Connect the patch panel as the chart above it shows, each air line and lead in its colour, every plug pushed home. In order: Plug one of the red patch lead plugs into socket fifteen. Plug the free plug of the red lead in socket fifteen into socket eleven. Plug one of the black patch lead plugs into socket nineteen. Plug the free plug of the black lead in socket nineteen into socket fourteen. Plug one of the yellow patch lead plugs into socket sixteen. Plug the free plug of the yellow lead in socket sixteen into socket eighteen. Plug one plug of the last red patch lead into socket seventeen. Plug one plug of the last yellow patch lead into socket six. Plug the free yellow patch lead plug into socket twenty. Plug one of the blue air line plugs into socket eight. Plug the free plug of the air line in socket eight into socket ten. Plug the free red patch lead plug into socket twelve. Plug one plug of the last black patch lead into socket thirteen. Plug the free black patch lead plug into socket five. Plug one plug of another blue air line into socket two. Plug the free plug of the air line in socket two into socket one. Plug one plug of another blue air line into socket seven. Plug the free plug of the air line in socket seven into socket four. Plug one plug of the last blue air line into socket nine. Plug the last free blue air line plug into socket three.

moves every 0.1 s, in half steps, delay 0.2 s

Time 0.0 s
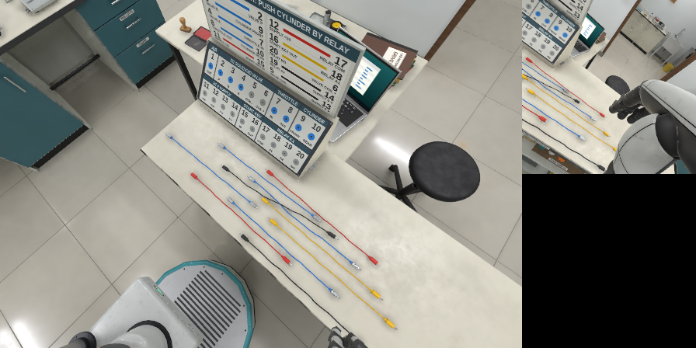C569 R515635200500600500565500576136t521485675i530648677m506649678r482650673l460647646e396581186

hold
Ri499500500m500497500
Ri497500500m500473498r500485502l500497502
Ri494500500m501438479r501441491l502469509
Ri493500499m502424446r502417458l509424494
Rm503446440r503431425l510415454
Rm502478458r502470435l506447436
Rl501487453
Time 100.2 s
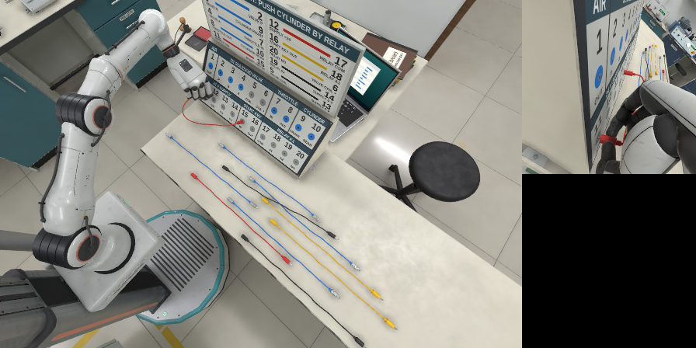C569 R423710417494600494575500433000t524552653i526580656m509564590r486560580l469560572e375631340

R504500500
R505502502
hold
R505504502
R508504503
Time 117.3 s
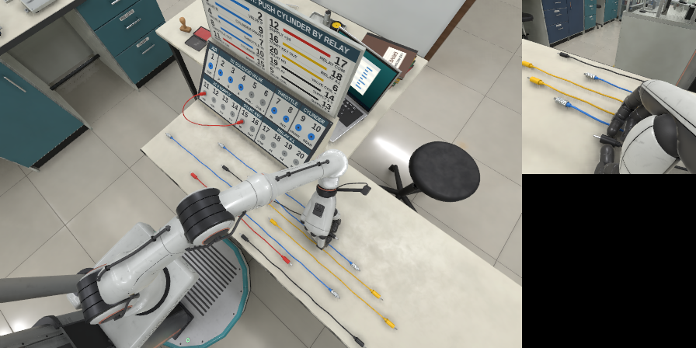C569 R551728272537589474442500418003t524549654i525585657m509561606r486557594l470555585e461629272

Rt500499500i500499499
R499500498t500501499i500497498m500501498r500500498l500500498
Rt501504498i501495497m500499495r500500496l501500496
Rm500500495r500500496
Rt501505498i501495498m500500495r500500496l501501496
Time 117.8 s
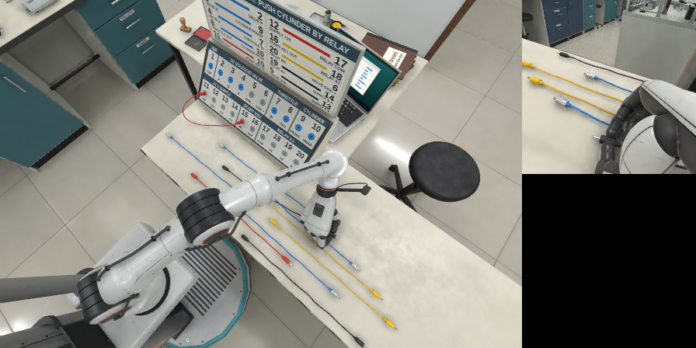C569 R551728272537589474442500418000t524551654i526582656m509562605r486557594l470555584e461629272

Rt500503499i500497499m500500495r500500496l501501496
Rt500502500i500499500m500500496r500500496
Rm500500496r500501496l500501497
Rm500501497
R497498499t500503499i500497499m500501499r499502498
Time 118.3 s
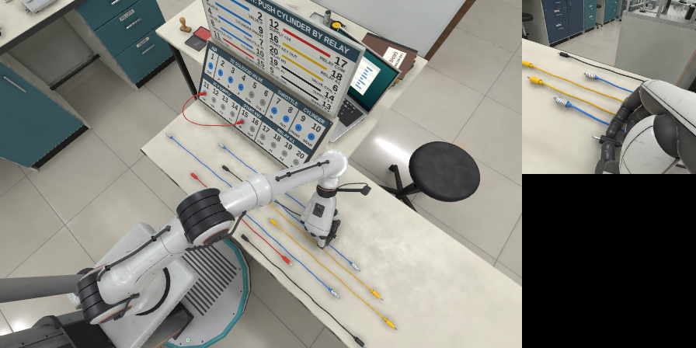C569 R551728272537589474442500418000t525551654i526581656m509561596r486557586l470557578e461629272

R497494499t501506497i501494497m500501500
R499490498m500501498r499502498l500501498
R499484498t501506498i501493497m500501497r500501497
R497480499m500501496r500501497l500501497
R498480501r500501497
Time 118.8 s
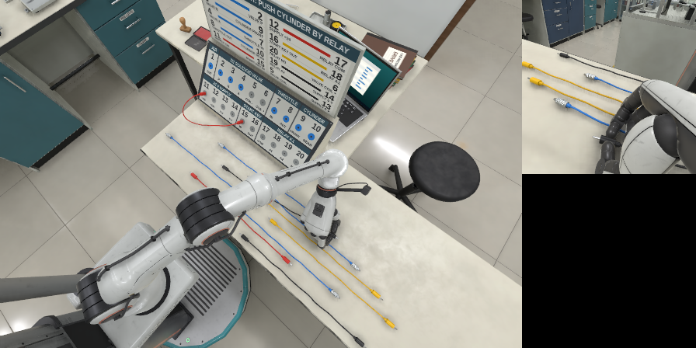C569 R551727272537589474442500418000t525552654i526581656m509563593r486559583l469558575e461628271

R498482501i501494497r500502498
hold
R497494499
hold
hold
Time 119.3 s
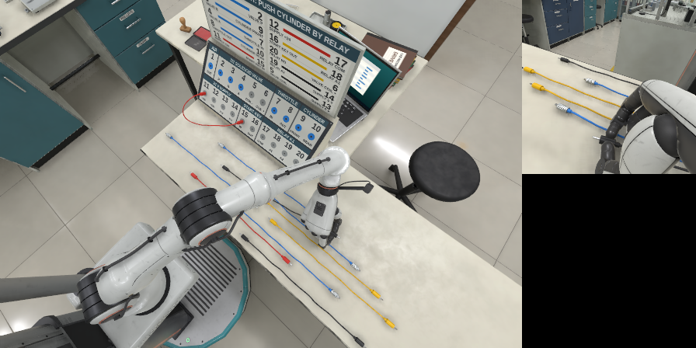C569 R551723272537589474442500418000t525552654i526580656m509564590r486561580l469559573e460626271

R497482503499498498500
R495464508
R491446514499496498500t501507497m500500499
R487438516498494501500t501506497
R486434518498492501500t501507497
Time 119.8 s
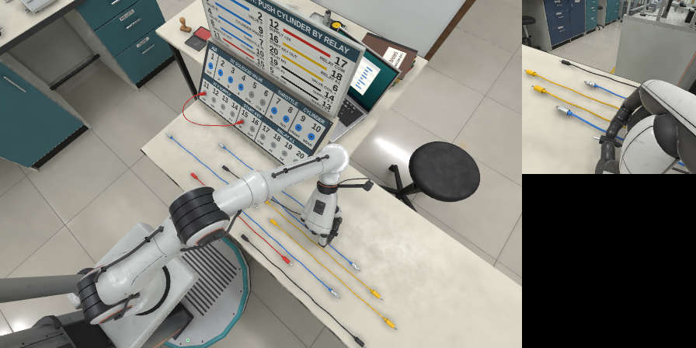C569 R550717274538589475444501417000t525552654i526580656m509564590r486561580l469559573e458622271

R487436522500490500500t501508497i502492496
R484438525501488502500t501510496i502491495
R481440529499486503500t501511495i502489494
R481442535500482504500t502512494i502488493
R480448538500480506500t502514494i502487493
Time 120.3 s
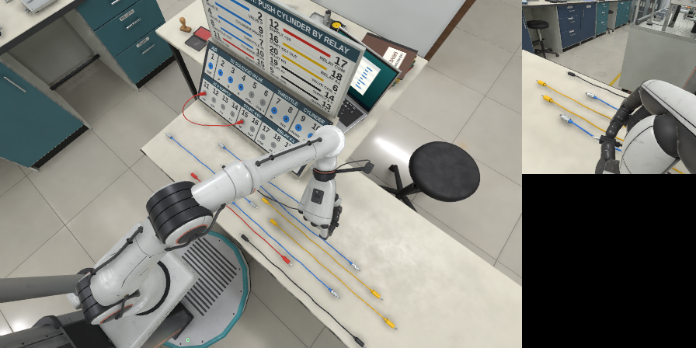C569 R547702279540589478451500413000t525552654i526580656m509564589r486561580l469559573e452614271

R478448538500478506500
R477450541502478506500t502514493i503486493
R478450543502476506500
R479452545501476508500
R479458545501476508500
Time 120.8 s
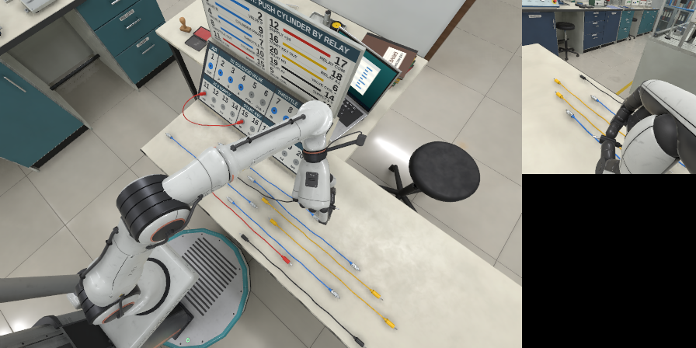C569 R542687291539591487469499405000t525553654i526580656m509564589r486561580l469559573e443606271

R478462543501474508500
R475466540501474508500t501512494i501488494r499500499l500501499
R472470539501474508500t502513493i502487493
R469476537501474508500t502514493i502486493
R468482538501474508500
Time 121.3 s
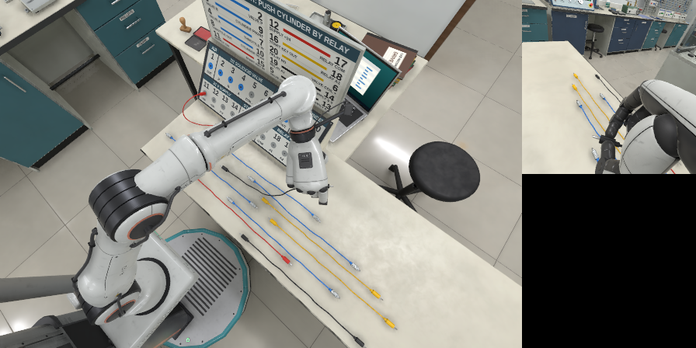C569 R535676305533594497496498400000t525553654i526580656m509564589r486561579l469560572e434600271

R467488536499476509500
R464494533499476509500
R462502534499474509500t502513494i502488494
R459506533499474509500t502514493i502487493
R460512530497476510500
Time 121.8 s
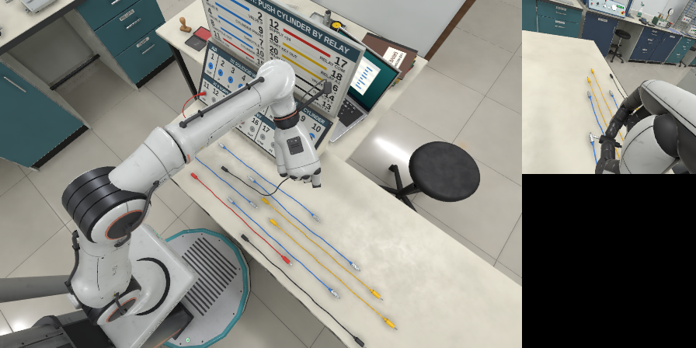C569 R526673315525597503518498402000t525553654i526580657m509564589r485561579l468560572e429596270

R458516529498474511500
R458520529497474510500t502512494i503488494
R458524529497474510500t502511495i502490495
R461530528495476510500t502512494i502489494
R465532526495476510500t502514493i502487493
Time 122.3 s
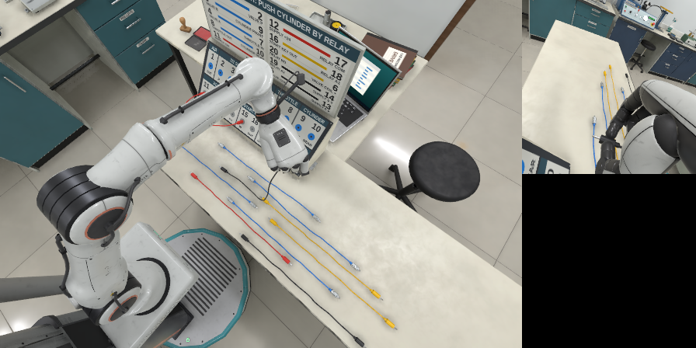C569 R513678325514599505545498410000t525553654i527580657m509564589r485561579l468560572e422593270

R467540530496476512500t502513494i502488494
R470546529494476511500t501511495i501490495
R480554527494478511500t502512494i501488494
R486558525494482511500t502514493i502487493
R493560520494484511500
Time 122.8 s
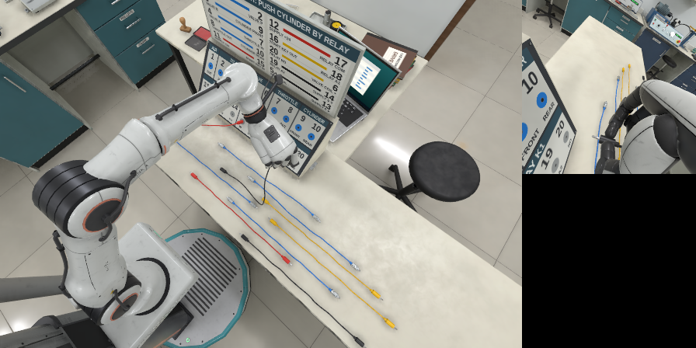C569 R505688333504600502562499422000t525553654i527580657m509564589r485561579l468560572e421594273

R498560518493484509500
R499546513496488506500
R499530509499494503500
R499512503501498502500
Rt502513494i501488494
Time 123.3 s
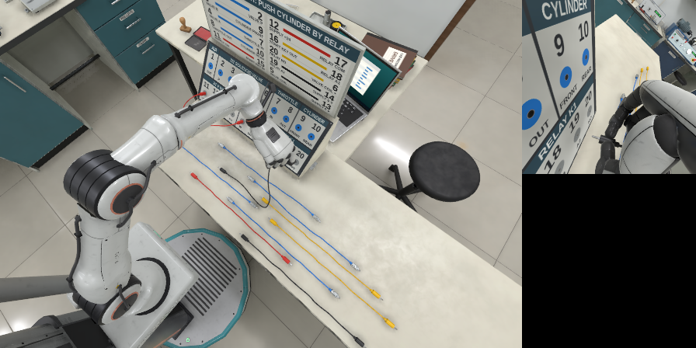C569 R502704338495600494574500432000t525553654i527580657m509564589r485561579l468560572e425601281

Rt501508496i500492496
Rt501506497i500494497
hold
hold
R501498497i501494497
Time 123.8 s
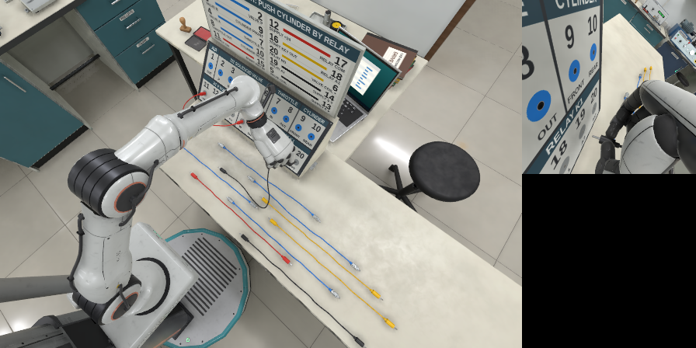C569 R502706339494600494574501433000t525552654i526580657m509564589r485561579l468560572e425602281

hold
hold
hold
R502502499498498501500
R505504502
R508506505498500501500
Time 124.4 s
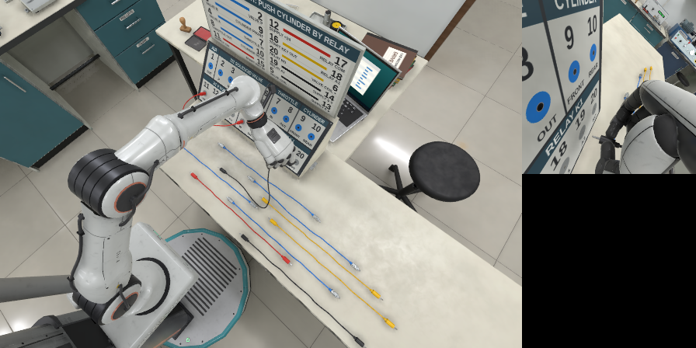C569 R503706339494600494575500433000t525552654i526580657m509564589r485561579l468560572e425602282

R508506505498500501500
R508504505498500501500
R505502502
hold
hold
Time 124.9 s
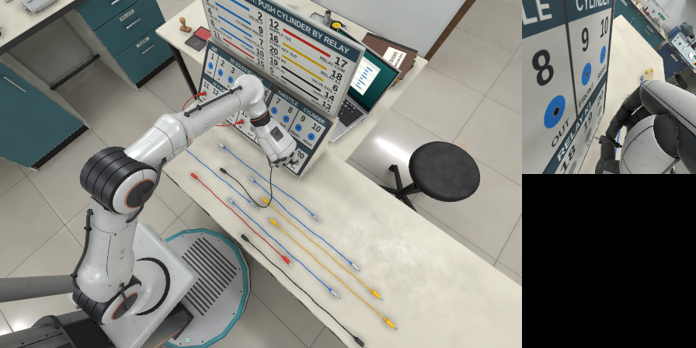C569 R505708341493599492575500433000t525552654i526580657m509564589r485561579l468560572e427605284

hold
Rt501508496i501493496l501499501
R500498500t502511495i502491495
R501500502i502490495
hold
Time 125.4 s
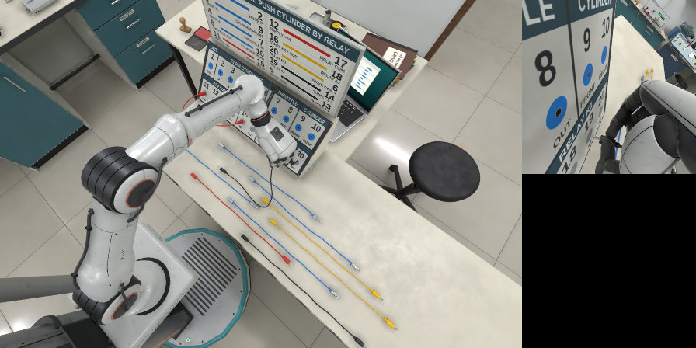C569 R505708341493599492575500433000t525552654i526580657m509564589r485561579l468559572e427605284

R502500499t502511495
R503500501
hold
R500500500
R502500499
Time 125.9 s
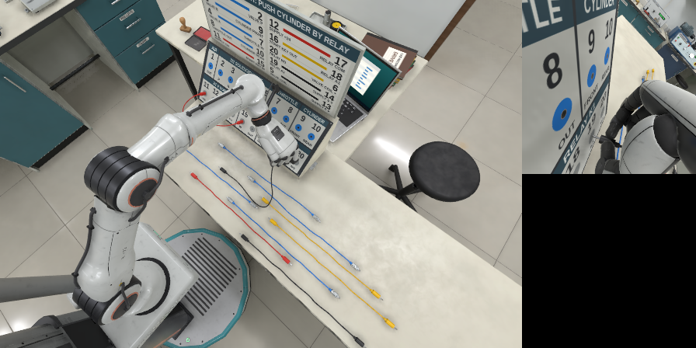C569 R506708342493599492575500434000t525553654i526580657m509564589r485561579l469559572e428606285

R503502501
hold
hold
Rt502514493i502487493
Rt502513494i502488494l500501499
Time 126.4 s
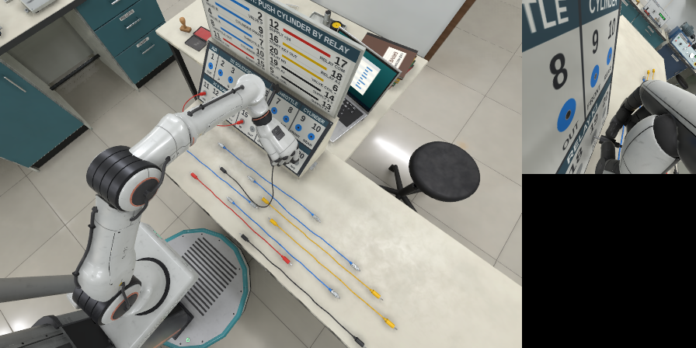C569 R506709342493599492575500434000t525553654i526580657m509564589r485561579l469559572e428607285

Rt502511495i502490495
Rl501500500
R500500500
R501498502
R503498503t502513494i502489495
R503498503t503515493i503486493
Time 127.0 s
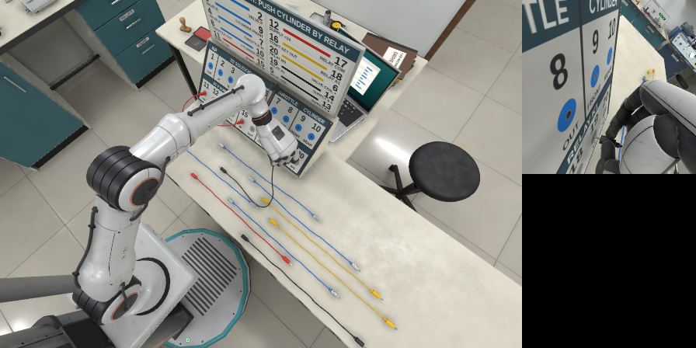C569 R506709342493599492575500433000t525553654i526580657m509564589r485561579l469559572e428607285

R503500503t503517491i503484491
Rt504519490i503482490
R501500504t504522488i504480488
R503500503t504524486i504477486
R502502506500498500500
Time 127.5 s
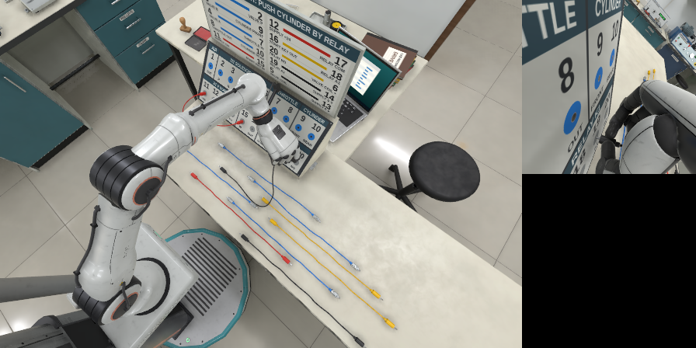C569 R507709343493599492574500433000t525553654i529580657m509564589r485561579l469559572e429608286

R501502504
R503504503t506523487
hold
R503504503
R504506505
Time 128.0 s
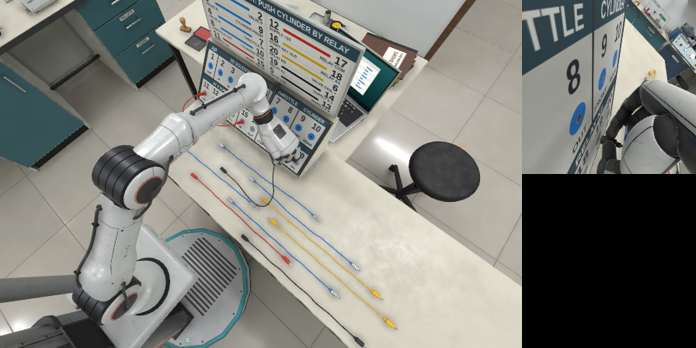C569 R507709344493599492575500434000t523554654i526580657m509564589r485561579l469559572e429609287

R504506505
R504506505
R504506505
hold
R504506505
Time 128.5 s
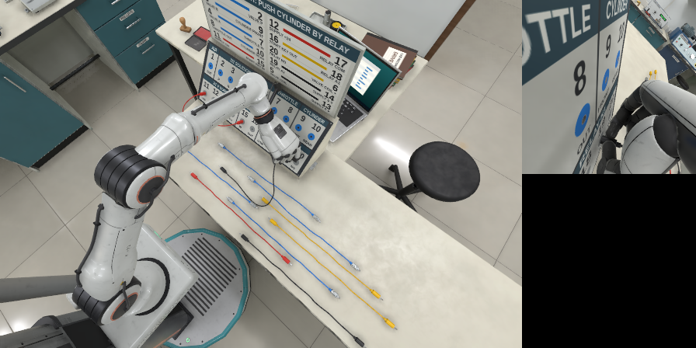C569 R508710344493599492575500434000t523554654i526580657m509564589r485561579l469559572e430610288

R504508505
Rt505523487i505477485
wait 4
R503506503
R503504501
R502502499
R499502498
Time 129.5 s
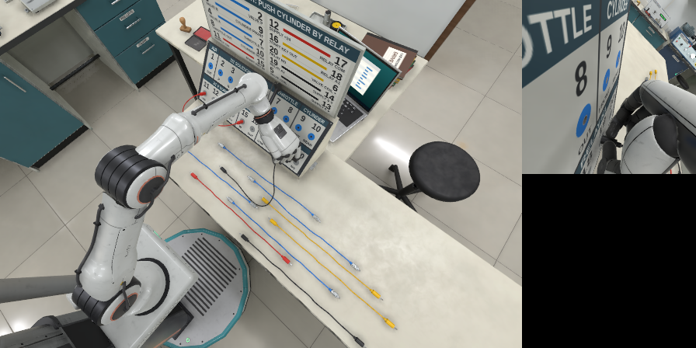C569 R508710344493599492575500434000t523554654i526580657m509564589r485561579l469559572e430610287

R499500496
R498498494
hold
Rt504521488i505479487
Rt503517491i504482490m500501499r500501499
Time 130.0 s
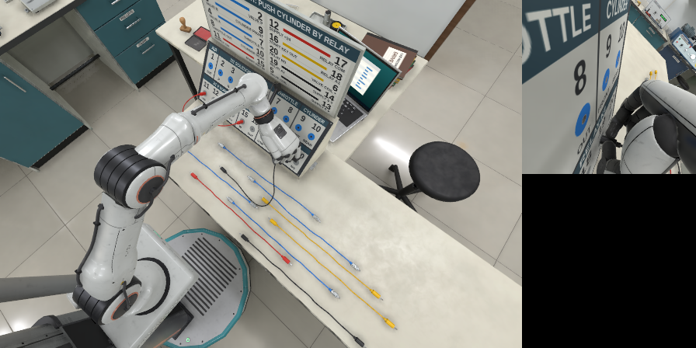C569 R507710344493599491575500434000t524553654i526580657m509564589r485561579l469559572e429609287

Rt503520489i504480488
Rt504522488i505478487
Rt504523487i505477486m500500501
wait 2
Rt502512494i503488493
Rt499500500i500499500m500500499l500500501
R499500496t500499500i500501500l500500501
Rt500498500i499502500l501500500
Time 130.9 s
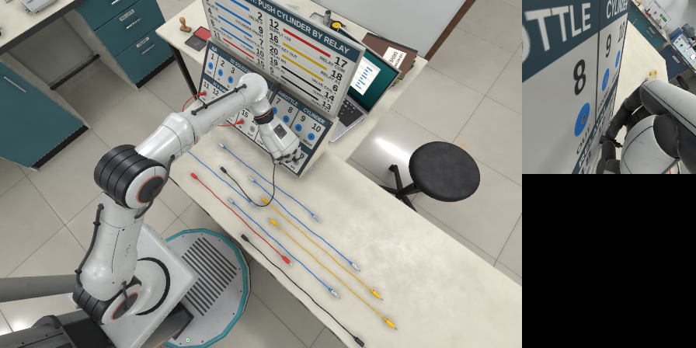C569 R508710344493599491575499434000t524552655i526580657m509565588r485562579l468559572e429609287

Rt500498500i499502500l501500500
Rt499497500i499503500
Rt500493500i499508499m500498506r500498505l501498503
Rt500492500m500499508l501498504
Rt501496500i500504500m500499508r500497509l501497508
Rt501500500m500500509r500499505l501499505
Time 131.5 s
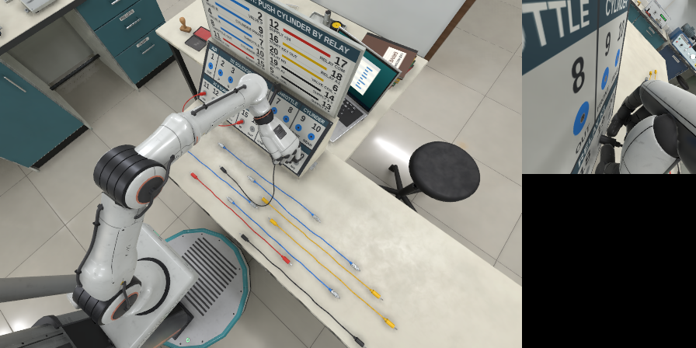C569 R507710344493599491575500434010t524545655i525589656m509563593r486560583l469558575e429609287

Rt500502500i500499500m500500508
Rm500499507r500500503l501500502
Rm500500503l500500502
Rm500499502r500500503l500500502
Rr500500503l500500503
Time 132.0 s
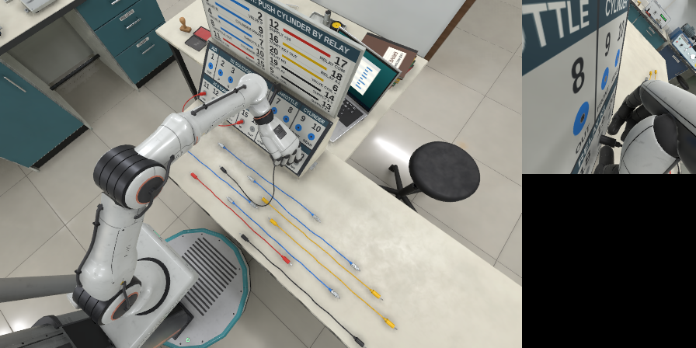C569 R507710344493599492575500434009t524545655i525589657m509562604r486558590l470556581e429609287

R500488500i500498499r500499503l501499503
R500468500t501504498i501495498m500500497r500499500l501500500
R496448495t500501499i500498499m499500500r500499501l501500500
R488436485501498502500t501505498i501496498m500500497r500500498l500500498
R474434476502496506500t500499501i500502501m500501502r500500501l500500501
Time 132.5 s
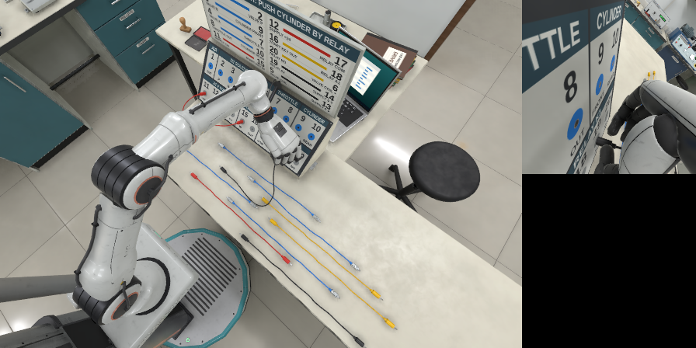C569 R507704344493599492575500434005t525547653i525586655m509561603r486557592l470556583e428607286

R457442472506490510500r500500501
R446452471508486516500i499502502
R442458473509484518500
R442466477511480517500
R445474480511478517500t500499500
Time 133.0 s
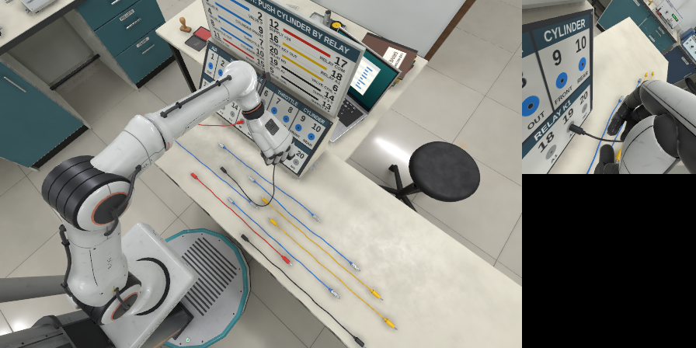C569 R495690338484599497581512442007t525547654i525588657m509562605r486557593l470556584e420593272

R449482483508478514500
R452488486509476512500
R453494490508474510500
R459496492507474508500
R460500496507474508500
